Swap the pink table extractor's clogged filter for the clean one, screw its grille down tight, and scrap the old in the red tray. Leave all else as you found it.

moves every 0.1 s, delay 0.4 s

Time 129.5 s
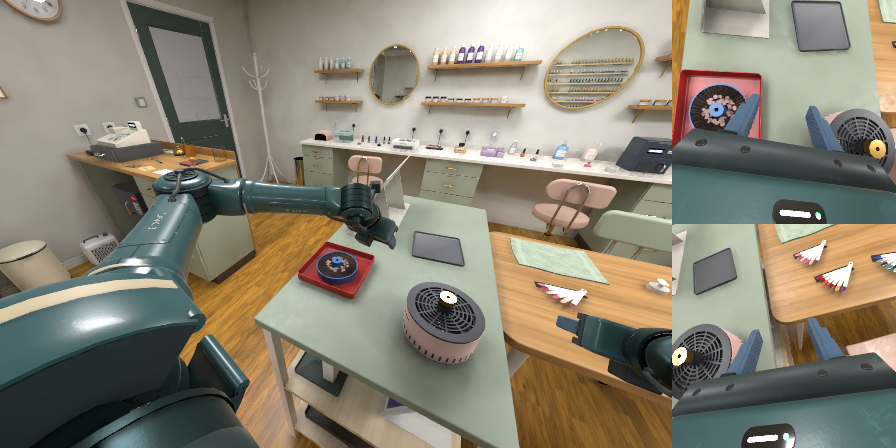C530 R605590311536564568588500453063e604591210 L528587376538577552579503439064e432540342 E539530

done
